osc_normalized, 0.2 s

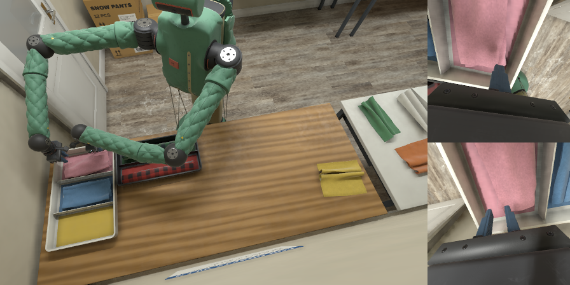R 824 -443 81, 0 0 -100, 79 61 0, 26. L 693 -303 73, 0 0 -100, -79 -61 0, 0. Base. Camera 893 517 1272, -39 -17 -90, -42 91 1

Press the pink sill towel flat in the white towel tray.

[0.003, 0.000, -0.003, 0.000, 0.000, 0.000, 0.52, 0.003, 0.000, -0.002, 0.000, 0.000, 0.000, 1.00, 0.000, 0.000, 0.000]
